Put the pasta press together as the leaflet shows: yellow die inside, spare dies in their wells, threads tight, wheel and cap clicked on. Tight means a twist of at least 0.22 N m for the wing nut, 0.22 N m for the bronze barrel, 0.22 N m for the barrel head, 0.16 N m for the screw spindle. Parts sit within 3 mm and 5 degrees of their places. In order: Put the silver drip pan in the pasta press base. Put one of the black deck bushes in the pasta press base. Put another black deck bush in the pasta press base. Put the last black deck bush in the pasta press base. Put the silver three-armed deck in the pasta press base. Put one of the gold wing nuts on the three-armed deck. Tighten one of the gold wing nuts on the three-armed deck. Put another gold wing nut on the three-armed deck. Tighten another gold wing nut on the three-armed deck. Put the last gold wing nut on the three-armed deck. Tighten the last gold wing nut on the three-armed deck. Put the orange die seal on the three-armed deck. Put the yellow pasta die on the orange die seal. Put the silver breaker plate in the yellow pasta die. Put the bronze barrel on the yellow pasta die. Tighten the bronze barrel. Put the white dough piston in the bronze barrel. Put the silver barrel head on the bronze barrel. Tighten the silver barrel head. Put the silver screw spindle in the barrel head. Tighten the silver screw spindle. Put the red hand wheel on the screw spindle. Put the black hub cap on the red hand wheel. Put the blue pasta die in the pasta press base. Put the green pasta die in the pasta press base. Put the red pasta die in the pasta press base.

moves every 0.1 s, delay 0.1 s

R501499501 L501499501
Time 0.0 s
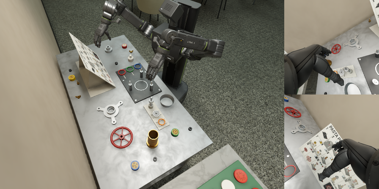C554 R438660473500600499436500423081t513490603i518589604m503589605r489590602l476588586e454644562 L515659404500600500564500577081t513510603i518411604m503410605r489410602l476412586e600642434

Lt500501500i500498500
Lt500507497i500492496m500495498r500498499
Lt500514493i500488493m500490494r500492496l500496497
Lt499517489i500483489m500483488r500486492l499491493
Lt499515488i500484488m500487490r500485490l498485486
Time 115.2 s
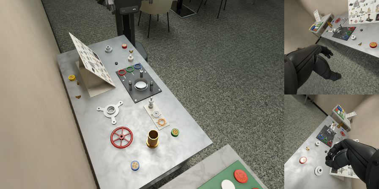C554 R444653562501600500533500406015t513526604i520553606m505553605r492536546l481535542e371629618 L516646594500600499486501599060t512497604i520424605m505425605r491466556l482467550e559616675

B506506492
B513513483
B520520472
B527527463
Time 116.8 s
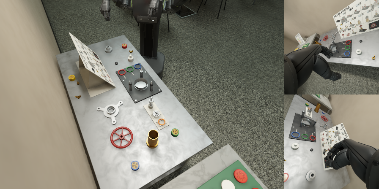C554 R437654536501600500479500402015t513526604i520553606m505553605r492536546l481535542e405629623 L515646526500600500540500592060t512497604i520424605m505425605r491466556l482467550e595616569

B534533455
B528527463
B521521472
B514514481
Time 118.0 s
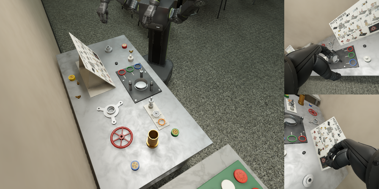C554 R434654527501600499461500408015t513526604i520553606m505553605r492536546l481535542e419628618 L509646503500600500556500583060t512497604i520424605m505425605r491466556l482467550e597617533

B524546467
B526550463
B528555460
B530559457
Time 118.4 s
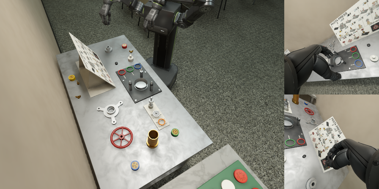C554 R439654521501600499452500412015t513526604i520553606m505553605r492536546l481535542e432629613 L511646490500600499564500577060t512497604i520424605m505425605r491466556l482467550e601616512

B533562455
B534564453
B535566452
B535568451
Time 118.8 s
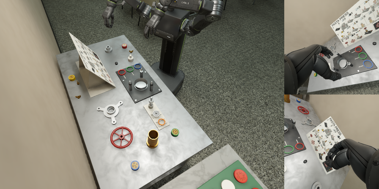C554 R445654512501600499442500419015t513526604i520553606m505553605r492536546l481535542e449629604 L513646472500600499573501568060t512497604i520424605m505425605r491466556l482467550e604616482

B536568451
Rt500513496 B536567451
B535566452
B534565454
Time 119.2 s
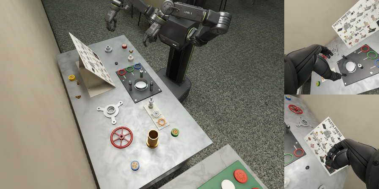C554 R450653500501600499431500428015t513526604i520553606m505553605r492536546l481535542e467629591 L511646451500600500582501558060t512497604i520424605m505425605r491466556l482467550e603616449

B532562455
B531559457
B529555460
B526551464
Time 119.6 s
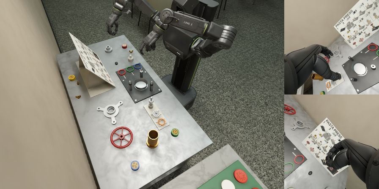C554 R453654488501600499421500439014t512526604i520552605m505553605r492536546l481535542e485629574 L507646431500600500589501545060t512497604i520424605m505425605r491466556l482467550e597616412

B523546467
B520541470
B518535475
B514529480
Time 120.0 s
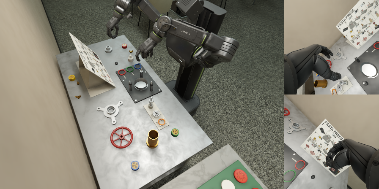C554 R454654481501600499416500445014t512526604i520552605m505553605r492536546l481535542e491629566 L503646419500600500593500538060t512497604i520424605m505425605r491466556l482467550e592616396

B511522484
B507516488
B504509494
hold
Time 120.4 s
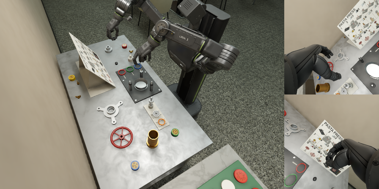C554 R454654477501600499414500449014t512526604i520552605m505553605r492536546l481535542e496629560 L500646413500600500594500533060t512497604i520424605m505425605r491466556l482467550e588616385

hold
Rt502513496i499492497
hold
hold
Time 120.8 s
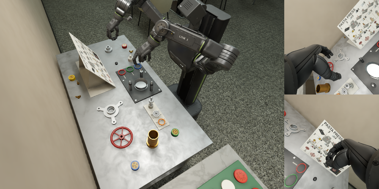C554 R454654477501600499414500450014t512526604i520552605m505553605r492536546l481535542e496629559 L500646413500600500594501533060t512497604i520424605m505425605r491466556l482467550e588616385

hold
hold
hold
R508505498500498500500
R516510494500496500500
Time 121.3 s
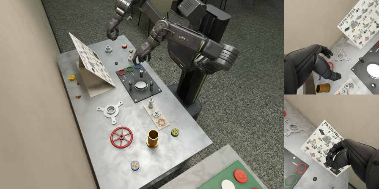C554 R454654477501600499414500450014t513526604i520552605m505553605r492536546l481535542e496629559 L500646413500600500594500533060t512497604i520424605m505425605r491466556l482467550e588616385

R525518491500494500500
R532523488500492500500
R537527486500490500500
R541530484500489500500
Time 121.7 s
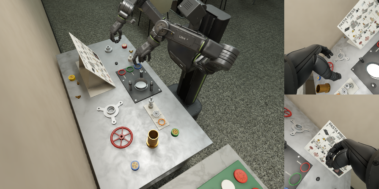C554 R460658474500600499416500445014t513526604i520552605m505553605r492536546l481535542e496630560 L500646413500600500594500533060t512497604i520424605m505425605r491466556l482467550e588616385

R543532483500488500500e498501498
R544533483500488500500t503513496e498499495
R545533484500488500500e498498493
R546533485500488499500e496498491
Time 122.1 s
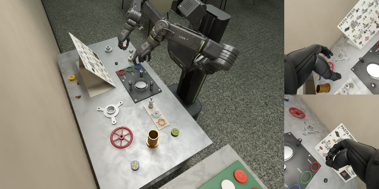C554 R473668469500600499424499435014t513526604i520552605m505553605r492536546l481535542e495630560 L500646413500600500594500533060t512497604i520424605m505425605r491466556l482467550e588616385

R545534485500488499500e495497488
R545534486500488499500
R543536486500489500500
R540538488500490500500
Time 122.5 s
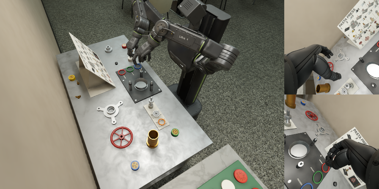C554 R487679464500600500433500426014t514526604i520552605m505552604r492536546l481535542e494629556 L500646413500600500594500533060t512497604i520424605m505425605r491466556l482467550e588616385

R531540491500492500500
R521538495
R512533498499497499500e490506487
R506526500
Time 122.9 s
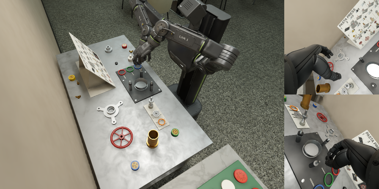C554 R497691460500600500440500420014t514526604i520552605m505552604r492536546l481535542e491629550 L500646412500600500594500533060t512497604i520424605m505425605r491466556l482467550e588616385

R503516500
hold
hold
hold
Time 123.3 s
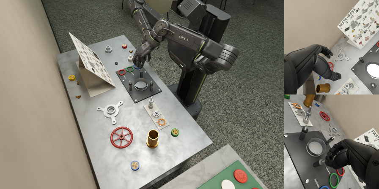C554 R498698460500600499441500419014t514526604i520552605m505552604r492536546l481535542e489630547 L500646413500600500594500533060t512497604i520424605m505425605r491466556l482467550e588616385

R501500501
Rt500514496
hold
R501501501
R501502501
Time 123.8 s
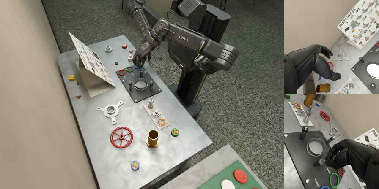C554 R499698460500600499441500419014t513526604i520552605m505552604r492536546l481535542e489631547 L500646413500600500594500533060t512497604i520424605m505425605r491466556l482467550e588616385

R501503501
R501504501
R501504501
R501504502
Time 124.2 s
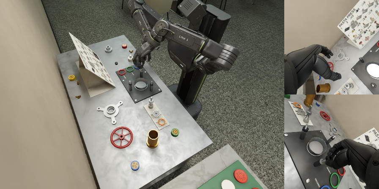C554 R499699460500600499441500419014t513526604i520552605m505552604r492536546l481535542e489631547 L500646413500600500594500533060t512497604i520424605m505425605r491466556l482467550e588616385

R500503501
R500503501
hold
R501503500
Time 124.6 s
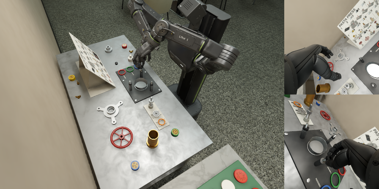C554 R498701461500600499441500419014t513526604i520552605m505552604r492536546l481535542e488632547 L500646413500600500594500533060t512497604i520424605m505425605r491466556l482467550e588616385

R501503500
R501503500
R501503500
R502504500
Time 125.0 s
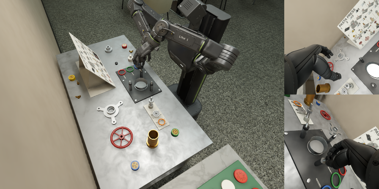C554 R498702461500600499441500419014t513526604i520552605m505553604r492536546l481535542e488632547 L500646412500600500594500533060t512497604i520424605m505425605r491466556l482467550e588616385

R502505501
R501506501
R500506500
R500507500t503514496
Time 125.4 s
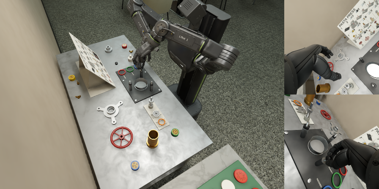C554 R499703460500600499441500419014t513526604i520552605m505553605r492536546l481535542e487633546 L500646412500600500594500533060t512497604i520424605m505425605r491466556l482467550e588616385

R500507500
R500507500
R500507500
R500506500
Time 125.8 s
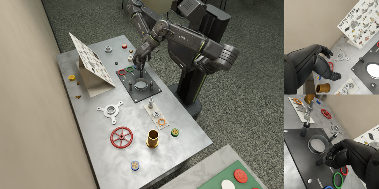C554 R498705460500600499441500419014t514526604i520552605m505553604r492536546l481535542e486634545 L500646413500600500594500533060t512497604i520424605m505425605r491466556l482467550e588616385

hold
hold
R501500500
Rt500513495i498493498
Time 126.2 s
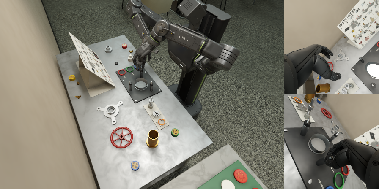C554 R498707460500600499441500419014t514526605i520552605m505552604r492536546l481535542e485635544 L500646413500600500594500533060t512497604i520424605m505425605r491466556l482467550e588616385

hold
hold
R501500500500497500500
R500501500500492500500
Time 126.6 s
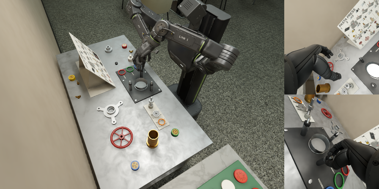C554 R498707460500600499441500419014t513526604i520552605m505552604r492536546l481535542e485635544 L500646413500600500594500533060t512497604i520424605m505425605r491466556l482467550e588616385

R500502500500487500500e501504509
R500503500500483500500
R500503500500482500500
R500503500500482500500e496515513
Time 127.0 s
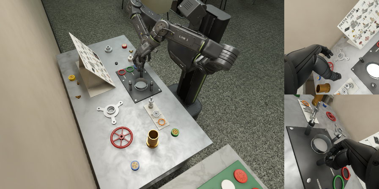C554 R498708460501600500452500412014t513525604i520552605m505552604r492536546l481535542e485636547 L500646413500600500594500533060t512497604i520424605m505425605r491466556l482467550e588616385

R499503500500482500500e495518513
R499503501500482500500e495516512
R500502501500485500500
R500501501500490500500
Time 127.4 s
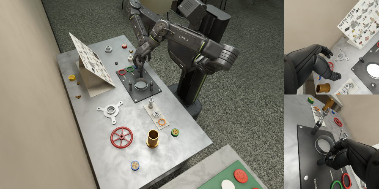C554 R498709460501600500471500404014t514525604i520552605m505552604r492536546l481535542e484640550 L500646413500600500594501533060t512497604i520424605m505425605r491466556l482467550e588617385

R500501500
hold
hold
hold
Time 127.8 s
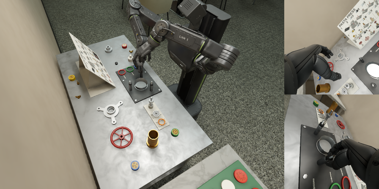C554 R498709460501600500477500403014t514525604i520552605m505552604r492536546l481535542e484642552 L500646413500600500594501533060t512497604i520424605m505425605r491466556l482467550e588616385

Rt500511497i499495498m500497499
Rt500504499i500498499m500499499
Rt500499500i500501500m500501500
Rt500499500i500501500m500501500
Rt500498500i500502500m500502500
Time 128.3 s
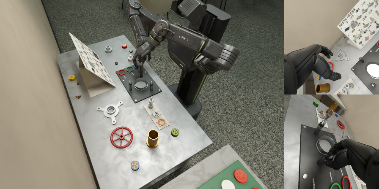C554 R498709460501600500477500403017t514524604i520553605m505553604r492536546l481535542e484642552 L500646413500600500594500533060t512497604i520424605m505425605r491466556l482467550e588616385

Rt500498500i500502500m500503500
Rt500494500i500507500m500506500r500499501l500500501
Rt499491500i500510500m500509501r500499503l501498502
Rt499493500m500508501r500499506l500499503
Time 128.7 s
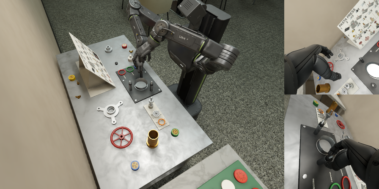C554 R498709460501600500477500403026t514520604i520558605m505557604r492535547l481535543e484642552 L500646413500600500594500533060t512497604i520424605m505425605r491466556l482467550e588616385

Rr500499505l501498505
hold
Rm500501500r500500502l500500502
R501498501r500500502l500500501
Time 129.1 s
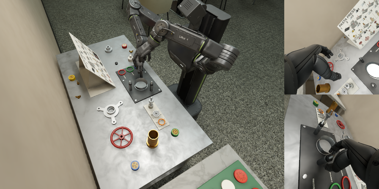C554 R498709460501600500477500403038t513514604i520565605m506564605r492534552l482533548e484642552 L500646413500600500594500533060t512497604i520424605m505425605r491466556l482467550e588616385

R502490501l500500501
R502480501r500500502l500499502
R501467502l500500501
R497458504500502500500l500500501
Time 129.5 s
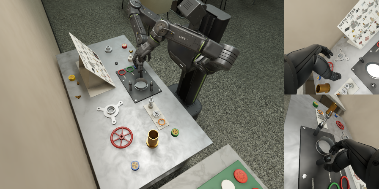C554 R498705461501600500477500403038t513514604i520565605m506564605r492534555l482533549e486640553 L500646413500600500594500533060t512497604i520424605m505425605r491466556l482467550e588616385

R490455511500506500500
R481456520500510500500e518497531
R473463531500515500500e519505538
R467471538500519500500t500499500m500501500e518514540
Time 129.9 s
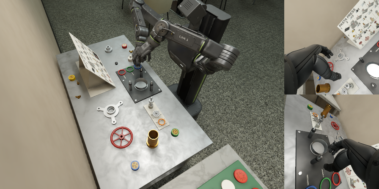C554 R493691465501600500468500405038t513514604i520565605m506564605r492534555l482533550e491638562 L500646412500600500594500533060t512497604i520424605m505425605r491466556l482467550e588616385

R464477541500521500500e513525539
R462480542501522500500i500501500
R461480542501523500500
R461479542501523500500t500499500m500501500
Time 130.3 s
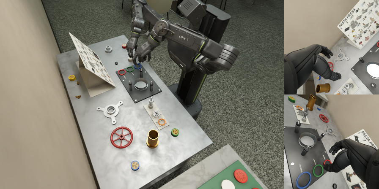C554 R483685477501600499450500413039t513513604i520565605m506565605r492534555l482533550e494644571 L500646413500600500594500533060t512497604i520424605m505425605r491466556l482467550e588616385

R461479543501523501500
R461479544501523501500i500501500m500501500
R462479544501523501500
R463480543501523501500t500499500i500501500m500501500
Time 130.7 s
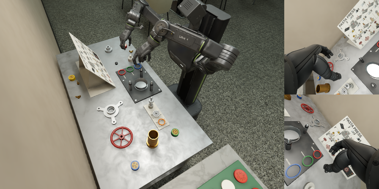C554 R471678490501600499430500428041t513513604i520566605m506566605r492534555l482533550e498651579 L500646413500600500594500533060t512497604i520424605m505425605r491466556l482467550e588616385

R467482540501521501500i500501500e508508510
R471483535501519501500t500498500i500501500m500501500e509501508
R477486528501515500500e509495506
R482489522501511500500e508492504
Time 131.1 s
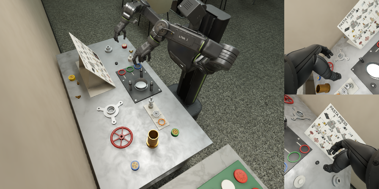C554 R460673503501600499416500445043t513512604i520567605m506567605r492534555l482533550e501655583 L500646413500600500594500533060t512497604i520424605m505425605r491466556l482467550e588616385

R488493514501507501500
R494496507501504501500
hold
hold
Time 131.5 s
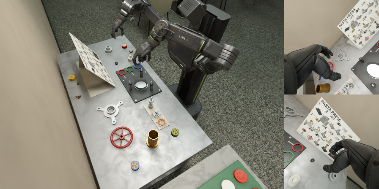C554 R456670507500600499412500452044t513511604i520567605m506567605r492534555l482533550e503654584 L500646413500600500594500533060t512497604i520424605m505425605r491466556l482467550e588616385

hold
L496505496500501500500t501501500i500499500m500498500
L489511493500502500500t501502500
L480520488500503500500i500498500m500497500
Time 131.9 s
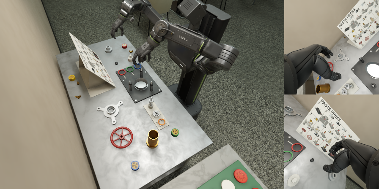C554 R456670507500600500412500452044t513511604i520567605m506567605r492534555l482533550e503653584 L499648412500600500595500532062t513498604i520424605m505423605r491466556l482467550e587617384

L474526484500504500500
L469532481500504501500t500502500i500497500m500498500
L467536480500505501500i500498500e476517492
L466538479500505501500t500503500i500498500m500498500e475518493
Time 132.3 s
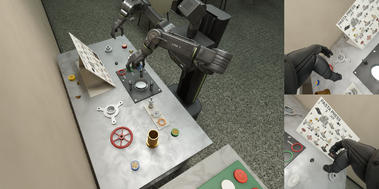C554 R456670507500600500412500452044t513511604i520567605m506567605r492534555l482533550e503653584 L491655408500600500596500528066t513500604i520421605m505421605r491466556l482467550e582620382

L466540479500506501500e475520493
L466540479500506501500t500503500i500498500m500497500
L465540479500506501500m500498500
L464540478500506501500t500502500i500497500m500497500
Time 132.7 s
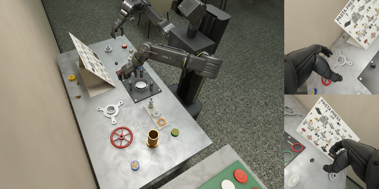C554 R456670507500600500412500452044t513511604i520567605m506567605r492534555l482533550e503653584 L479668401500600500597500522071t513503604i520419605m505419605r491466556l482467550e574626380

L463540477500505501500
L463539477500505501500t500502500i500497500m500497500
L464539479500505501500e469528502
L466540480500505501500t500503500i500498500m500498500e469529504
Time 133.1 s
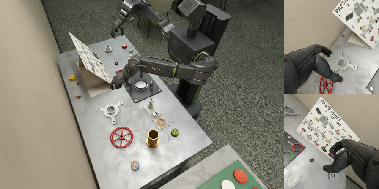C554 R456670507500600500412500452044t513511604i520567605m506567605r492534555l482533550e503653584 L466682394500600501599500516077t513505604i520415605m505416605r491466556l482467550e562637379

L468541481499505501500t500502500
L470545482499505501500t500502500i500498500m500498500
L472547484499505501500m500498500
L476546486500504501500t500502499i500498499m500497500
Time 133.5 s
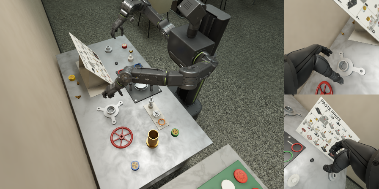C554 R456670507500600500412500452044t513511604i520567605m506567605r492534555l482533550e503653584 L455696388500600500600500510081t513508604i520413605m505414605r491466556l482467550e553647381

L481541488500503501500
L486533490500503501500t500503499i500498499m500497500
L490525493i500498500
L494515495t500501500m500499500
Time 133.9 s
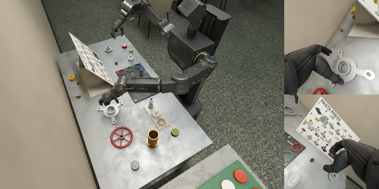C554 R456670507500600500412500452044t513511604i520567605m506567605r492534555l482533550e503653584 L450706385500600500600500507081t513510603i520411604m505411605r491466556l482467550e548655382

hold
hold
hold
hold
hold
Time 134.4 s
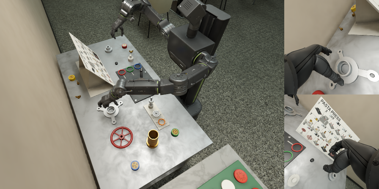C554 R456670507500600500412500452044t513511604i520567605m506567605r492534555l482533550e503653584 L449709384500600500600500506081t513510603i520411604m506410605r491466556l482467550e546658383

L501502501t500499500i500501500m500501500
L501506501e498500502
L501511501t500495502i500503501m500504501r500500499
L502515501t500499500i500501500m500502500
L502519501
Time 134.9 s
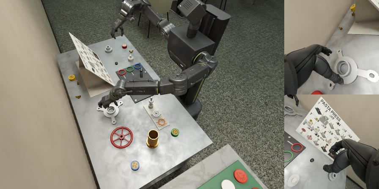C554 R456670507500600500412500452044t513511604i520567605m506567605r492534555l482533550e503653584 L449711384500600500600500506081t513508604i520412605m505413606r491466555l482467550e546658383

L502521501t500501500i500501500m500501499
L502522500r500500501
L501521500500500501500t500499501i500501501m500501500
L501520499
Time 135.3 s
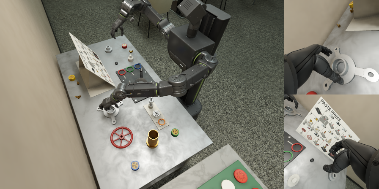C554 R456670507500600500412500452044t513511604i520567605m506567605r492534555l482533550e503653584 L449718385500600500600500506081t512508604i520414605m505414605r491466555l482467550e546661383

L501517499t500498500i500502500m500501500
L502514500i500502500m500501500
L502510500
L502506500
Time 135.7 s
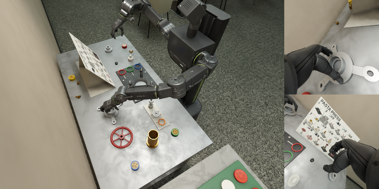C554 R456670507500600500412500452044t513511604i520567605m506567605r492534555l482533550e503653585 L449724385499600500600501506079t512507604i520416605m505415605r491466556l482467550e545664383

hold
Lt500501500
hold
hold
